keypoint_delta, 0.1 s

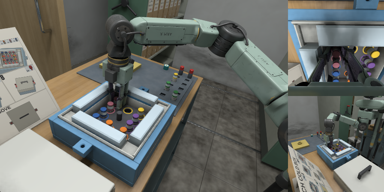R -48 387 490, 0 100 0, 88 0 -47, 28. Base. Camera 1260, 8 58 81, 99 -13 0

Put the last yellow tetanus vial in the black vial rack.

R500488500500500500500500500 B500500500
